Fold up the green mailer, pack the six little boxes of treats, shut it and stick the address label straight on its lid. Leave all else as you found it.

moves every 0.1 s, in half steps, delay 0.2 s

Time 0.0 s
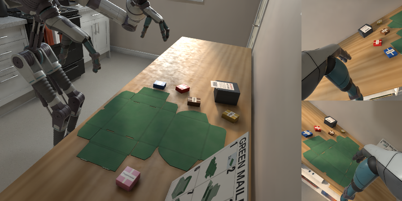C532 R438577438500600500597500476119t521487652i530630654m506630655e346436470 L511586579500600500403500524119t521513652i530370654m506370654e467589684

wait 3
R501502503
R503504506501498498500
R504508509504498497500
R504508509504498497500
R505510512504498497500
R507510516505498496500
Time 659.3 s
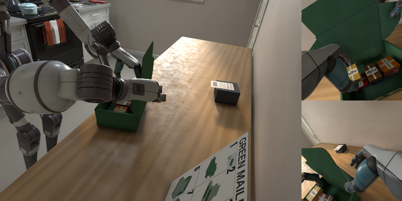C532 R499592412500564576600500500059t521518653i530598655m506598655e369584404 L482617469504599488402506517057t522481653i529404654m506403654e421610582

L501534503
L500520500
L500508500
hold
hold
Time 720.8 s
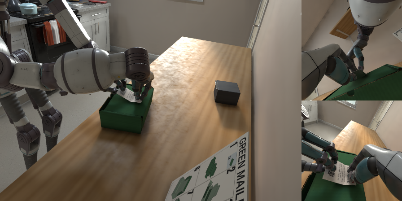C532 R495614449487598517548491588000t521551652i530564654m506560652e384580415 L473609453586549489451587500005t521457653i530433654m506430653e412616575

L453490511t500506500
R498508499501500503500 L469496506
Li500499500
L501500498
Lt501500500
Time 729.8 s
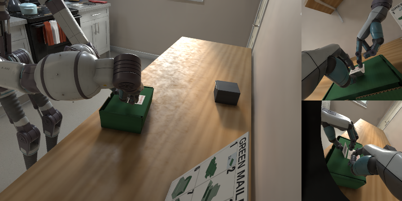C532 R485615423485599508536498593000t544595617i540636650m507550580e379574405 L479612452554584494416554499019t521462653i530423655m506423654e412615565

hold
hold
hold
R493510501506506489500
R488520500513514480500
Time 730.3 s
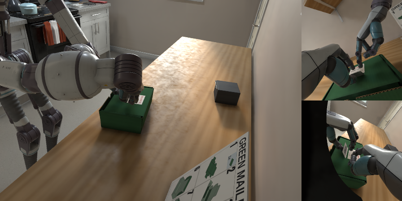C532 R485614423485599508536498593000t544595617i540636650m507550580e379574405 L479612452554584494416554499019t521462653i530423655m506423654e412615565

R482526499515516476500
R485522499515514476500
R491518500509510484500e454530493
R496516503
R501512503
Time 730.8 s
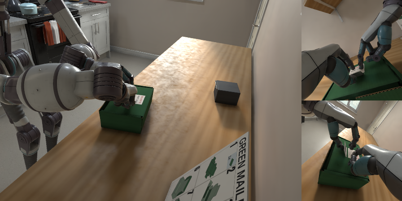C532 R482620423504598519545482588000t544595617i540636650m507550580e364585402 L479612452554584494416554499019t521462653i530423655m506423654e412615565

R499514502i500501499
hold
R499510502i500499500
hold
hold
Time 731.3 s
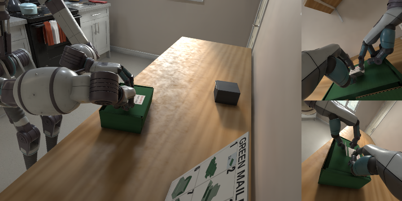C532 R482621423505598520545480587000t544595617i540638649m507550580e363586403 L479612452554584494416555499019t521462653i530423655m506423654e412615565

Ri500498501
Ri500497501
hold
L497500501
L495500502
L495500502
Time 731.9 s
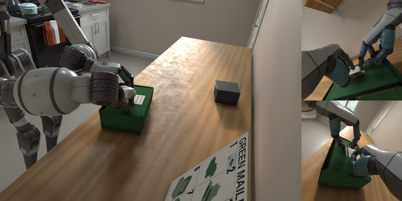C532 R483621423505598520545480587000t544595617i540637649m507550580e363586403 L479612452554584494416554499019t521462653i530423655m506423654e412615565

L493498501t500499500
Ri500497502 L492498502
L493498501
R500506500 L496498500
hold
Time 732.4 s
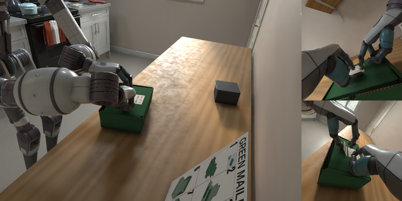C532 R482621423505598520545480587000t544595617i541637650m507550580e363586403 L477612452555584494416555499019t522462653i530423655m506423654e411616565

hold
L502502501
hold
Ri499498501
L503500499
Ri499498500
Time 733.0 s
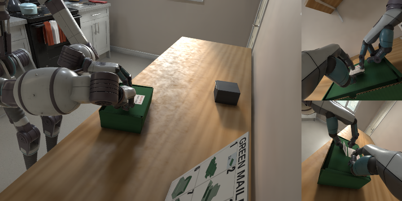C532 R483621423505598520545479587000t544595617i541637650m507550580e363586403 L477612452554584494416555499019t522462653i530423655m506423654e411616565

Ri499497500 L502502501
hold
Ri499496501
Ri499496502 L497500501
Ri499495502 L491500500
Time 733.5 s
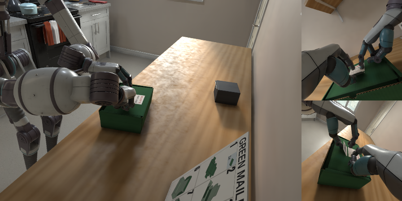C532 R483621424505598520545480587000t544595617i541637649m507550580e363586403 L477612453554584494416555499019t522462653i530423655m506423654e411616565

L486500501
Ri499496502 L482496504
L479494505e500502504
Ri498496502 L479490505
L485492503
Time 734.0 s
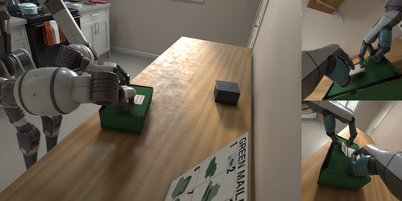C532 R483621424505598520545480587000t544595617i541636649m507550580e363586403 L474611453555584494416555499019t522462653i530423655m506423654e410617566

hold
L498500499
hold
hold
hold
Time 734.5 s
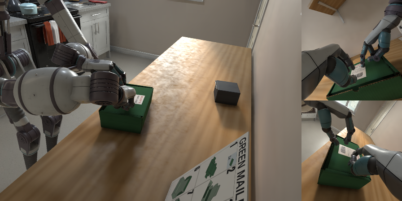C532 R483621423505598520544480587000t544595617i540636650m507550580e363586403 L471610454555584494416555499019t522462653i530423655m506423654e409617566

hold
L501500498
Ri499495501 L502500496
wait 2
Ri499495502
L499496502t500501500i500498500m500498500
R498496499 L496474507502502501500t500505500i500495500m500495500
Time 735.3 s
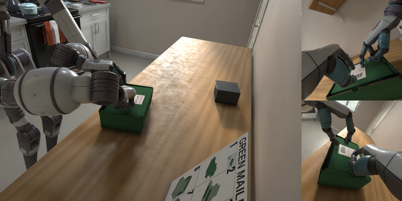C532 R483621424505598520544480587000t544595617i540636649m507550580e363586403 L471610453554584494416555499019t522462653i530423655m506423654e409617566

R496484500497502501500 L493450517502504501500t500508500i500492500m500492500
R479478505495512497500 L501436532502506501500t500510500i500490500m500490500e524488522
R458478514493520492500i500502500 L507438550502508501500t500511500i500489500m500489500
R446486518495516493500i501504499 L514446562502508501500t500511500i500489500m500489500
R451494519 L518456567502508501500t500511500i500489500m500489500e524486561
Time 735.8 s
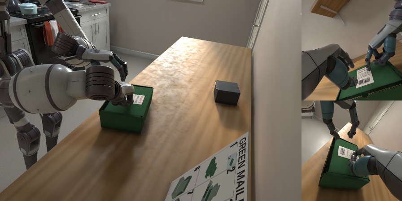C532 R479617424509598517551481584000t544595617i539632651m507550580e355589399 L471598460554584492416554503042t522473654i530411655m506411654e414615570

R464506516 L524464568503508504500t500511500i500490500m500490500
R474516513i500501499 L530470569503510504500t500511500i500490500m500490500
R484520507 L532476570504510502500t500511500i500490500m500489500e521482578
R495518502 L534476571502510501500t500511500i500489500m500489500
R500518500 L537476570502508501500t500511500i500489500m500489500
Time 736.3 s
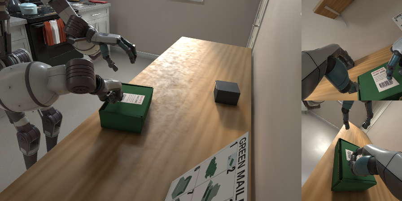C532 R469619428511598515553481583000t544595617i540636650m507550580e344592398 L477588478551585490416552512077t521490654i530394655m506393654e419611588

R500518500 L538478569502508501500t500511500i500489500m500489500e516472579
R500512500 L540480568502508501500t500511500i500490500m500489500
L542482569501508503500t500510499i500490499m500490500
Ri500499501 L539490562501508503500t500508498i500492499m500491500
R500502500 L537494552502506501500e505470566
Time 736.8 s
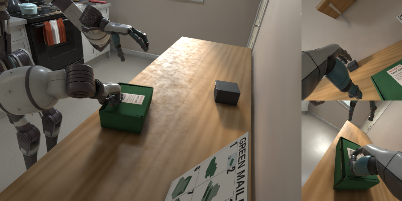C532 R469621428511598516553480583000t544595617i540637649m507550580e344593398 L487582497549586487416551519113t521509653i530375655m506375655e423604610

R500492500i500498501 L533498543502504501500
R503482504 L527498533
R504478518 L515500518
R506482535 L504500505
R506496542i500501500
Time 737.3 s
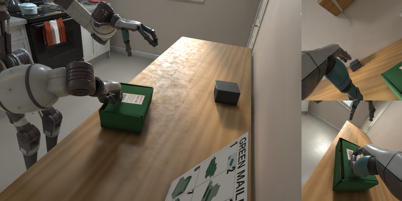C532 R470618430511598516553481583000t544595617i540635650m507550580e345592398 L495581507548586486417550523119t521513652i530372654m506370655e423598622

R507506541
R504514525
R502518508
R501520498
R501518498
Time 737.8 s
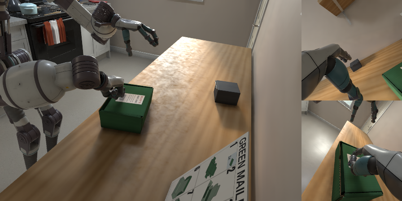C532 R471620438510598516553481583000t544595617i540637650m507550580e346594401 L495581507548586486416550522119t521513652i530372654m506370655e423598622

hold
hold
hold
Ri500498500
Ri500497501
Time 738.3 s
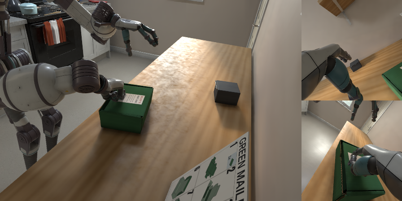C532 R471621437511598517553480583000t544595617i540638649m507550580e346595401 L495581507548586486417550522119t521513652i530372654m506370655e423598622

hold
Ri499496501
hold
hold
Ri500496502
Ri500495502
hold
R500506500
Ri499495502
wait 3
Ri499495503
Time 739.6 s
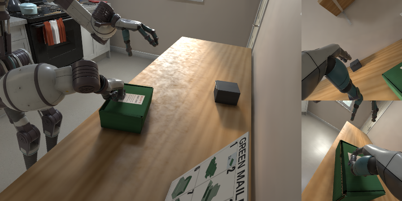C532 R471621438511598517553480583000t544595617i540637649m507550580e346595401 L495581507548586486417550522119t521513652i530372654m506370655e423598622

hold
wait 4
Ri500495501
hold
Ri500496501
hold
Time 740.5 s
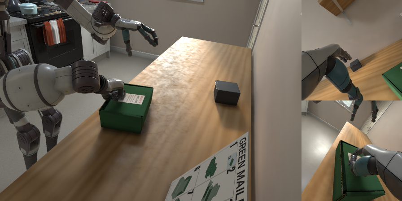C532 R471621438511598517553479582000t544595617i540636650m507550580e346595402 L495581507548586486417550522119t521513652i530372654m506370655e423598622

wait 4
Ri500495501
hold
hold
Ri499494502
hold
Ri499494503
Ri499493503
Ri499494503
hold
hold
hold
Ri500495501
hold
hold
hold
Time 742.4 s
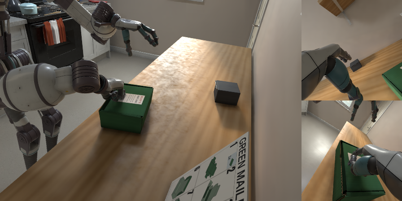C532 R471621438511598517553479582000t544595617i540636650m507550580e346595401 L495581507548586486417550522119t521513652i530372654m506370655e423598622

hold
R499504497
R501492498
R503482499
R518478496i499496502
R536482492i500502500
R546494491i500504499
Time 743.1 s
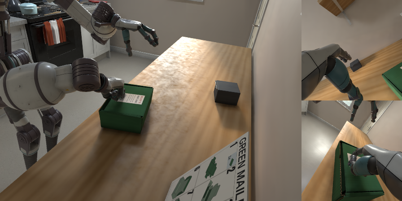C532 R473618437511598516553481583000t544595617i540631651m507550580e348594401 L495581507548586486417550522119t521513652i530372654m506370655e423598622

R543506492i500504498 L502502501
R525514496
R508516498
R498518499
R498516499
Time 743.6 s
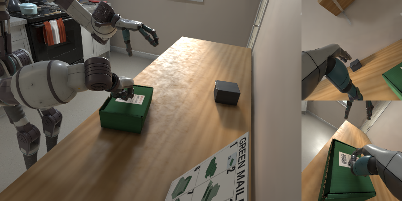C532 R481619436510598516553481583000t544595617i540636649m507550580e356592403 L495581507548586486416550522119t521513652i530372654m506370655e423598622

R500512500
hold
Ri500499501
R500504500i500498501
R499492502
